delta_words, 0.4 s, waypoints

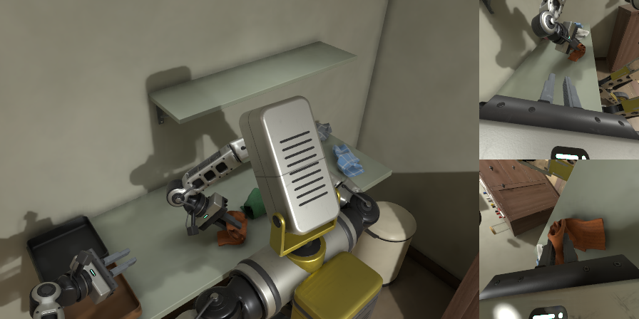R -14 858 805, 76 65 0, -65 76 0, 15. L -277 776 625, 59 28 76, 65 40 -64, 17. Base. Camera 917, 0 60 80, 100 0 0

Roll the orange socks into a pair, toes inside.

R left 19 down 13 ccw 1 tipright 6 close 3 L right 0
